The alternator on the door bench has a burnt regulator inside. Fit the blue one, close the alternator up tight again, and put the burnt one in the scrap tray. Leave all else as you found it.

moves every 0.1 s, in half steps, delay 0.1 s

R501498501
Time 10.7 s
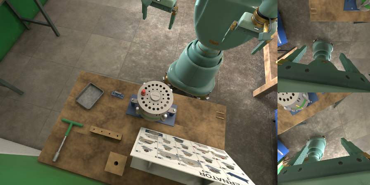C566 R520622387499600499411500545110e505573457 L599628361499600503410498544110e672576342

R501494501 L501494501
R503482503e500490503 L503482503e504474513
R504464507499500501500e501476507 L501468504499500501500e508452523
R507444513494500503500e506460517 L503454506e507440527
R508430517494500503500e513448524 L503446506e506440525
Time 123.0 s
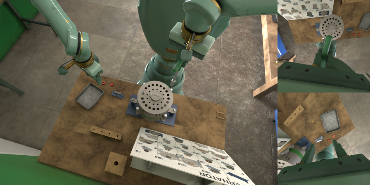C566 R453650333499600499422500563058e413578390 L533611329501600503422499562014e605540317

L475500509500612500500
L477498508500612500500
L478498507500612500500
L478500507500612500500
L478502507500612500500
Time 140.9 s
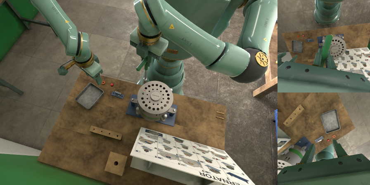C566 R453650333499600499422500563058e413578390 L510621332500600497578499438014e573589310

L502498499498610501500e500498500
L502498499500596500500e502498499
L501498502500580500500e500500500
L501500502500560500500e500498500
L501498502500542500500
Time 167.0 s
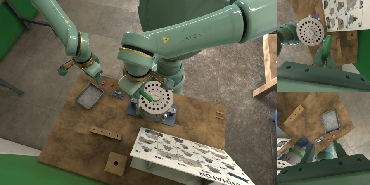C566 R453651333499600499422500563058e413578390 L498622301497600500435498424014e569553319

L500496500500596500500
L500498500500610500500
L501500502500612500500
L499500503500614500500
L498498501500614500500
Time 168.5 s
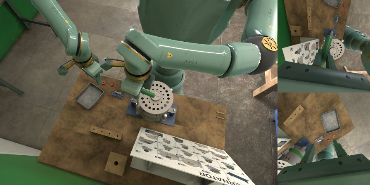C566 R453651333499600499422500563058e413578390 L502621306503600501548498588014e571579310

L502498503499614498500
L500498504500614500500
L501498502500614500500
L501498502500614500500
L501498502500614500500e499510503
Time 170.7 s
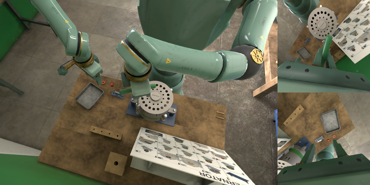C566 R453651333499600499422500563058e413578390 L501622300498600498523499403014e569588311

L500504500500442500500
L501500502500404500500
L501498502500388500500
L501496502499386498500
L498496501499386498500
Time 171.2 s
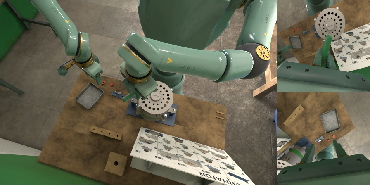C566 R453651333499600499422500563058e413578390 L503624301499600497573499432014e571584310

L500496500499386498500
L500496500500386500500
L500496500500386500500
L500496500499386498500
L500496500497386499500
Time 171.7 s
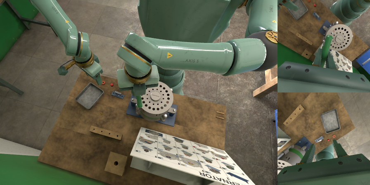C566 R453651333499600499422500563058e413578390 L503623304502600499596498527014e572575311

L501496502497386499500
L502496499498388501500
L502496499500386500500
L502496499499386498500
L500496500499386498500
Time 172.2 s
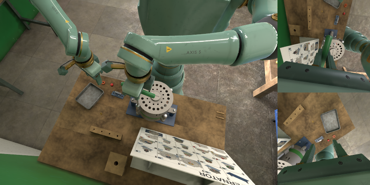C566 R453651333499600499422500563058e413578390 L501623307502600502526498596014e572565313

L502496499499386498500
L502496499499386498500
L502496499499386498500e496484509
L502496499499386498500e498494504
L503496501497386499500e499502498
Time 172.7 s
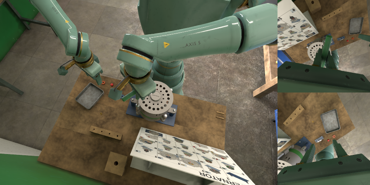C566 R453651333499600499422500563058e413578390 L497623306500600504431497572014e570558316

L503496501497386499500e500500500
L503498501499386498500e500502500
L502498499500386500500e501496502
L503498501499386498500e498486508
L503498501499386498500
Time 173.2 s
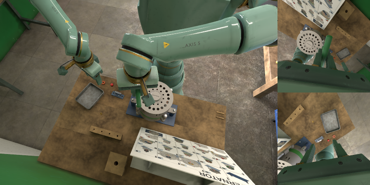C566 R453651333499600499422500563058e413578390 L497623302497600503403498478014e570558316

L503496501499402498500
L501492502499444498500
L501486502
L502486499497510499500
L500490500500552500500
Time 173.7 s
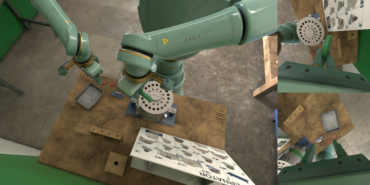C566 R453651333499600499422500563058e413578390 L498622301497600501437499423014e569553319

L500496500500590500500
L500498500500610500500
L501498502500614500500
L499498503500612500500
L501500502500614500500
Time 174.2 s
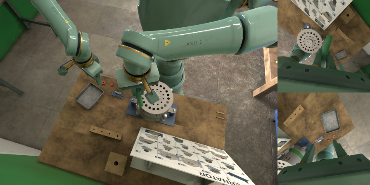C566 R453651333499600499422500563058e413578390 L497621303498600502401498487014e571560315

L501500502500614500500
L499498503500614500500
L499498503500614500500
L499500503500612500500
L501500502499612498500
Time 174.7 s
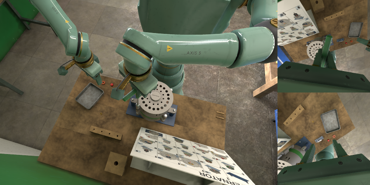C566 R453651333499600499422500563058e413578390 L498621306501600503438498579014e572570312

L501498502499614498500
L499498503500614500500
L501498502500612500500
L501498502500614500500
L501498502498614501500
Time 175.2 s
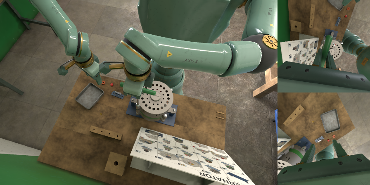C566 R453651333499600499422500563058e413578390 L501621307503600501535498594014e571579311

L499500503498614501500
L499500503500612500500
L501498502500612500500
L503498501500612500500e493522504
L501500502500614500500e495512503
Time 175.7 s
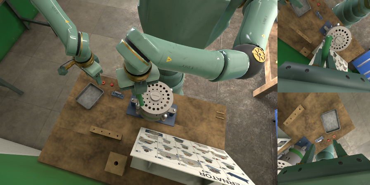C566 R453651333499600499422500563058e413578390 L503621304502600498598499518014e569588311

L501500502500614500500e498502501
L501498502498614501500e502496499
L503496501498608501500e502496499
L501498502500598500500e500496500
L500498500500582500500
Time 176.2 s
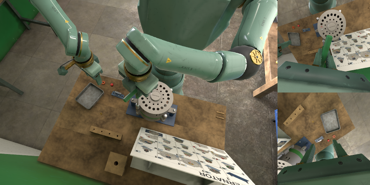C566 R453650333499600499422500563058e413578390 L502621301499600497567498426014e569589312

L500498500500560500500e498500501
L501498502500542500500
L501498502500520500500
L501498502500506500500
hold
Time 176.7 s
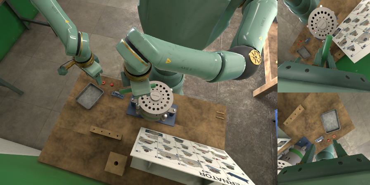C566 R453651333499600499422500563058e413578390 L501621300498600498524498403014e568589312

hold
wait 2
L501502502
L501506502
L501508502
L500508500500490500500
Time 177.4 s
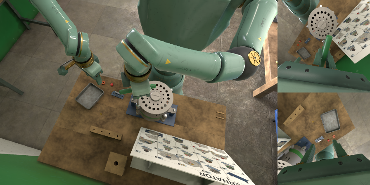C566 R453651333499600499422500563058e413578390 L501622300498600498523498403014e569590312

L500504500500450500500
L500502500500410500500
L501498502500390500500
L501496502500388500500
L498496501499388498500
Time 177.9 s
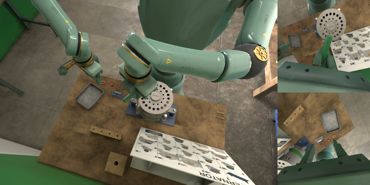C566 R453651333499600499422500563058e413578390 L503623301499600498577499436014e570586311

L498496501499386498500
L499496503499386498500
L501496502498386501500
L501496502498386501500
L500496500500386500500
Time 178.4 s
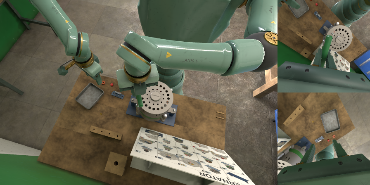C566 R453651333499600499422500563058e413578390 L503623305502600498594498533014e572576311

L500496500500386500500
L500494500500386500500
L500494500500386500500
L500496500499386498500
L501496502499386498500
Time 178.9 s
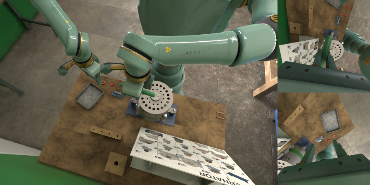C566 R453651333499600499422500563058e413578390 L500623307503600502520498598014e572567312

L501496502499386498500
L503496501500386500500
L503498501500386500500
L503498501499386498500e496484509
L503498501499386498500e497498502
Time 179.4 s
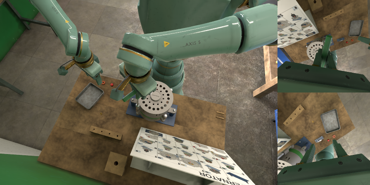C566 R453651333499600499422500563058e413578390 L497623306500600503426498568014e571558316

L503498501499386498500e500502500
L504498500500386500500e499502498
L504498500500386500500e502500499
L503498501499386498500
L503496501499386498500
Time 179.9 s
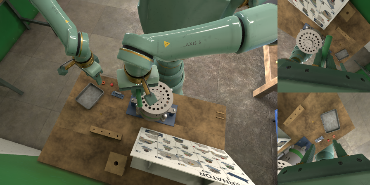C566 R453651333499600499422500563058e413578390 L497623302497600502404498472014e571558316

L503496501499396498500
L503492501499438498500
L501486502499476498500
L501486502499502498500
L501490502500542500500
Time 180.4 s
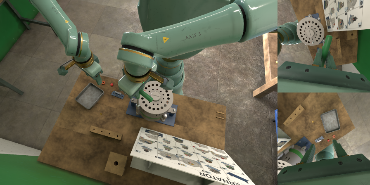C566 R453651333499600499422500563058e413578390 L498622301497600500436498423014e569552319

L500494500500586500500
L500498500500608500500
L500498500500612500500
L498498501500614500500
L500498500500614500500
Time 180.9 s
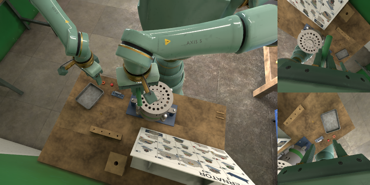C566 R453651333499600499422500563058e413578390 L497621303498600502400498494014e571558316

L501500502500612500500
L501500502500614500500
L499498503500614500500
L498498501500612500500
L498498501500612500500
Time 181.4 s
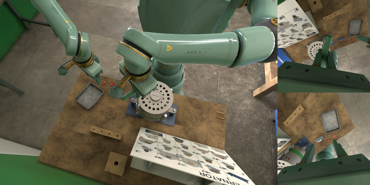C566 R453651333499600499422500563058e413578390 L498621306501600503443498582014e572568312

L501498502500614500500
L501498502500614500500
L501500502500614500500
L499500503498614501500
L500498504498614501500
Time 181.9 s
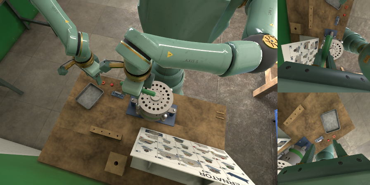C566 R453651333499600499422500563058e413578390 L501621306503600501542498591014e571578311

L502498503499612498500
L501498502499612498500
L501500502500612500500
L501500502500614500500
L501498502500614500500e496522505
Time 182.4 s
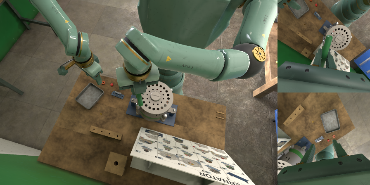C566 R453651333499600499422500563058e413578390 L503621304502600498599498512014e569586311

L501498502500614500500e497506502
L500498500500614500500e503500501
L500498500501610502500e503494498
L500498500501600502500
L503500501500584500500e498504501
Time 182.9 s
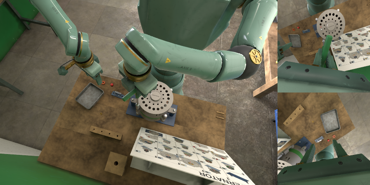C566 R453651333499600499422500563058e413578390 L502621301499600498563499422014e568589312

L503500501500566500500e500500500
L503498501498546501500e505492497
L503498501500524500500
L501498502500510500500
hold
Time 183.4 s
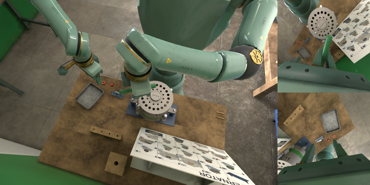C566 R453651333499600499422500563058e413578390 L501621300498600498524498403014e569589312

hold
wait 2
L498502501
L497506502
L499508503
L501506502500478500500
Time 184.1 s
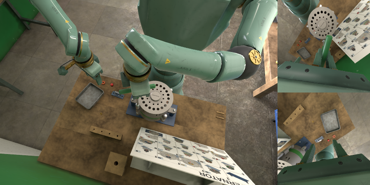C566 R453651333499600499422500563058e413578390 L500622300498600498523498403014e568589312

L501502502501436502500
L498498501501402502500
L499496503500388500500
L499496503500386500500
L500496500500386500500
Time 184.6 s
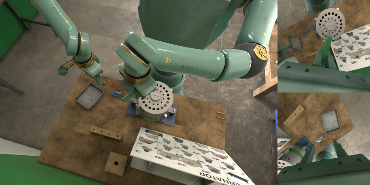C566 R453651333499600499422500563058e413578390 L502623301500600497574498433014e570584311

L500496500500388500500
L499496503500386500500
L499496503498386501500
L499496503500386500500
L500496500501386502500
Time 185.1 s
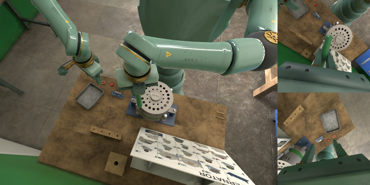C566 R453651333499600499422500563058e413578390 L503623305502600498596498529014e572575311

L498496501500386500500
L498496501500388500500
L498496501500386500500
L500496500498384501500
L500496500498386501500
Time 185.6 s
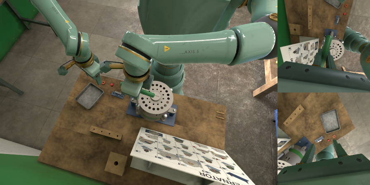C566 R453651333499600499422500563058e413578390 L500623307503600501525498597014e571565313

L500496500500386500500
L500496500500388500500
L502496499498388501500e497484507
L503496501498386501500e502498499
L503496501500386500500e503498501
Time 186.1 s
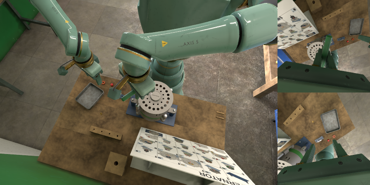C566 R453651333499600499422500563058e413578390 L497623306501600503429499571014e570558316

L503498501500386500500e498498501
L501498502500386500500e500500500
L501498502500386500500e502502499
L501496502500388500500e498498501
L501496502500388500500
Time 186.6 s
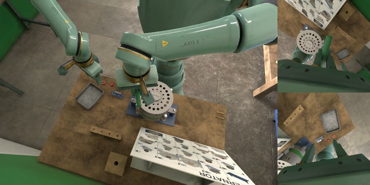C566 R453651333499600499422500563058e413578390 L496623303498600502403499475014e570558316

L501494502501408502500
L501490502501450502500
L501486502
L501488502500512500500
L501492502500556500500
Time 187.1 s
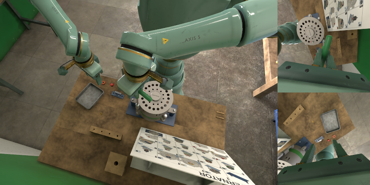C566 R453651333499600499422500563058e413578390 L497621301497600501436499423014e569554318

L500496500500594500500
L501498497498610501500
L500498500500612500500
L501498502500612500500
L501500502500614500500
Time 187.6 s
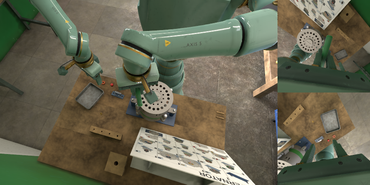C566 R453651333499600499422500563058e413578390 L496621303498600502401498489014e571561314

L500500500500614500500
L498500501500614500500
L499498503498612501500
L499500503498614501500
L501498502500614500500
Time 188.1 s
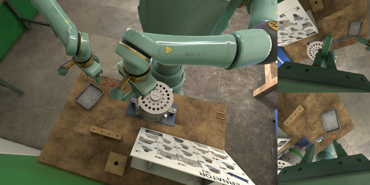C566 R453651333499600499422500563058e413578390 L497621306500600503440498580014e572571311

L501498502499612498500
L499498503500614500500
L500498504500614500500
L502498503500614500500e496526500
L501500502498612501500
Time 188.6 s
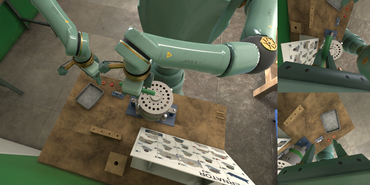C566 R453651333499600499422500563058e413578390 L501620307503600501537498593014e571580311

L501500502498612501500
L501500502500614500500
L501498502500614500500
L501498502498614501500e495520503
L501498502498614501500e498508501
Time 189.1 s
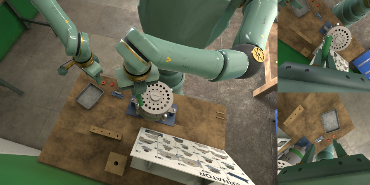C566 R453651333499600499422500563058e413578390 L503621304502600499599498516014e569588312

L503498501500612500500e500500500
L501498502500612500500e500496500
L501498502498608501500e502494499
L501498502498596501500
L502498499500578500500e500500500
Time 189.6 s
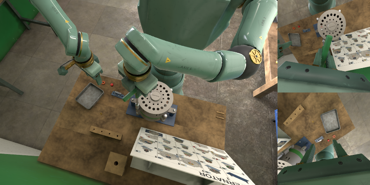C566 R453651333499600499422500563058e413578390 L502621301499600497566499425014e569588312

L500498500500558500500e502494499
L500498500500540500500
L501498502500520500500e502494499
hold
hold
